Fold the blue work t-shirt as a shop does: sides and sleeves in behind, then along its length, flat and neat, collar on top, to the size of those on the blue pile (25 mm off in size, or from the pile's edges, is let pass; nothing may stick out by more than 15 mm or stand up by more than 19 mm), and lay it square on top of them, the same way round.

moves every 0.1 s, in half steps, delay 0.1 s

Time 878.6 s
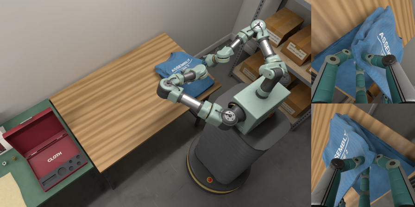C560 R600863548466584542553554435012t500496643i510515647m486515649e674789561 L562863516466584542447446565013t500504643i514485649m490484648e528796449

R528536464495500495500 L528538464495500495500e505522509
R528536464495500495500 L528538464495500495500
R528538464495500495500 L528538466495500495500
R528538464 L528538466494500497500
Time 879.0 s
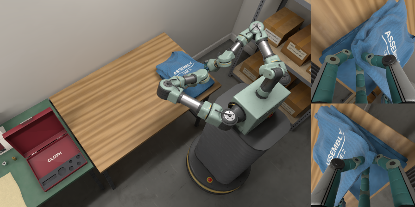C560 R605870542468586539555550433012t500496643i510515647m486515649e674793562 L566870510468586539445449567013t500504643i515485649m490484648e529800450

R528538466496500497500 L528538466494500497500
R528538466497500495500 L528538464494500497500
R526536466496500497500 L528536466
R526534466496500497500e486520498 L526532466496500497500
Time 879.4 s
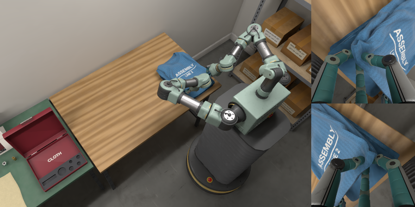C560 R609876537470588537556548432012t500496643i510515647m486515649e672798562 L571877505470588537444453568013t500504643i515485649m490484648e529804452

R523530469496500497500e490520498 L523528469498500498500e507514509
R521524473 L521524473498500498500e506502511
R518520479 L518520479e506492513
R515514482 L515514482e508492513
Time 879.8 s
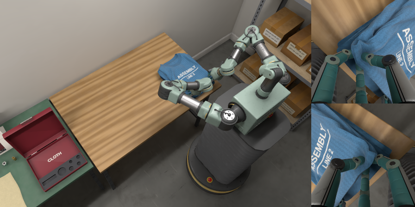C560 R613882532471589536556546431012t500496643i511515647m486515649e670802562 L574882500471589536444454569013t500504643i515485649m490484648e530807454

R510510488 L510508488e506492511
R508506491 L508506489e503494507
R505502495 Le502498502
hold
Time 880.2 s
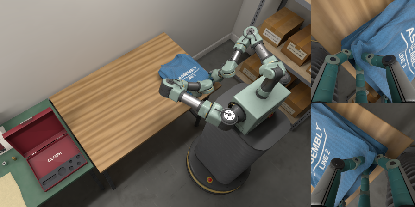C560 R615884530471589536556546431012t500496643i511515647m486515649e669804561 L576884499471589536444454569013t500504643i515485649m489484648e532805456

R503498496
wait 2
R503498496 L503498496
R503500496 L503500496
R505502493498500500500 L505502493498500498500
R508504491 L508504491e504500503
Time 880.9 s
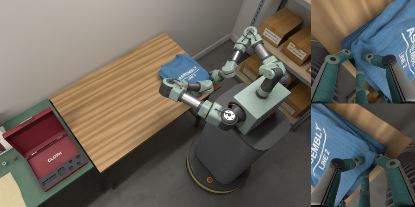C560 R615884530471589535556546431012t500496643i511515647m486515649e669804561 L576884498471589535444454569013t500504643i515485649m489484648e532805456

R508504489498500498500 L508504489
R508504491498500498500 L508504491498500500500
R508504491 L508504491
hold
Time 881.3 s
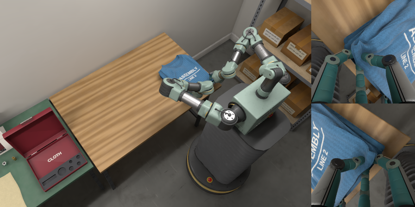C560 R616885529472590534557544430012t500496643i511515647m486515649e669805561 L577885497472590535443456569013t500504643i515485649m489484648e532805457

Rm503490497 Li497510497
Rm504487496 L503500496i495514496
Rm505483495 Li493518494
Ri501491499m503489497 Li492520492m499511498
Rm503492498 Lm499516496
Rm503493498 Lm502517495
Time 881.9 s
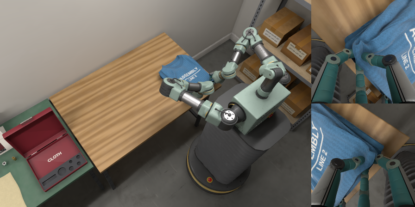C560 R616886528472590534557544430012t500496643i511516648m486513649e669805561 L578886497472590534443456570012t500505643i515487648m489484648e533805458

Rt500480504i508493499m496496498 Lt500519504i503503498m492506498
Rt500468503i517497498m488501497 Lt500531503i512499497m482502498
Rt500460501i525502497m480505496 Lt500538502i520493497m475497498
R502498498498500500500t500476499i517507499m483507498 L500498498498500498500t500531498i516491499m482493499
Rt500495500i507506500m492505500 Lt500507500i508494501m493494501
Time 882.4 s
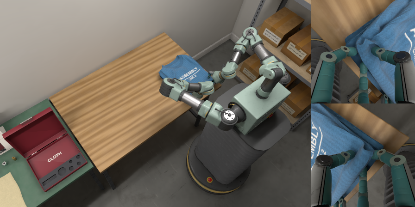C560 R616886528472590534557544430043t500466646i525512646m476513646e669805561 L578886496472590534443456570043t500533647i524488646m475488646e533806458

R503498496498500498500t500506501i499503501m499502501 L502498498498500498500t500493501i501498501m501497501
R501496496496500497500t500507501 L503496496496500497500t500489501
R501496496495500495500m502500502 L503496496495500495500m503499500
R503494496491500492500m501500501 L503494496491500492500
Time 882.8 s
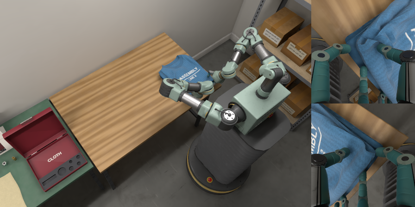C560 R617886528473591533557542430057t500463646i532517646m468518646e669805561 L578886496473591533443458570057t500538647i532482646m468483646e532806457

R503490494488500490500i499501500 L503492496488500490500t500497499i496502499m504502499
R505488493484500487500 L505488493484500487500t500494499i491505498m509505498
R505486493482500487500 L507486493482500485500t500500501i500500501m499500500
R508486491480500485500 L508484491482500485500t500502501i503498501
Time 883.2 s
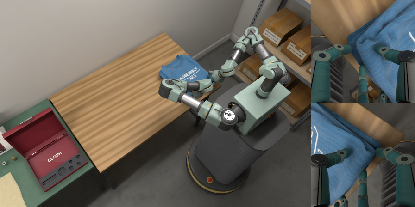C560 R617885527478594527559535427055t500464646i531518646m469518647e671804562 L578885496478594527441465573049t500533646i528484646m473484646e531805455

R508486491482500485500e514496502 L508486491482500485500e492488487
R508486489482500485500e510490502 L508486489482500487500e493490491
R510484488484500487500e504492499 L510484488482500487500e495488491
R513484486484500487500e508490501 L513484486484500487500
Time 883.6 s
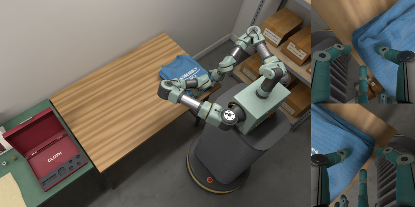C560 R618883526486598517562522424055t500464646i531518646m469518647e673803562 L580883494486598517438478576054t500535647i530482647m470483646e530803452

R513484482484500489500 L513484484486500487500
R513486482486500489500 L513486482488500490500
R513492482489500492500 L513492482489500492500
R515494482493500493500 L515496482491500492500
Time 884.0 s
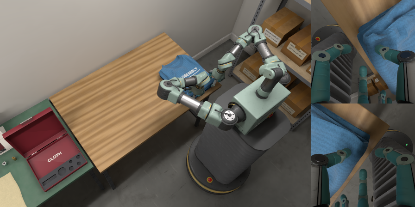C560 R620881523493599508563511423055t500464646i531518646m469518647e675802563 L582881492493599509437489577054t500535647i531482647m469482646e529802451

R515496482495500495500 L515496482493500495500
R515496482495500495500 L513496482495500495500
R511494484494500497500 L513494484494500497500
R510490488494500497500 L511490486496500497500
